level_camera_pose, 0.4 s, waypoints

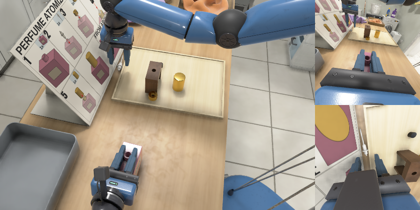R -96 646 664, 0 100 0, 99 0 -11, 42. L -43 614 305, 23 24 94, 97 0 -23, 20. Base. Camera 703, 4 80 60, 100 -5 0
R476661416500600500599500489042 L489654326523524594597500477020 B500500500

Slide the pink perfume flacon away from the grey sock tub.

L489654326523524594597500477083
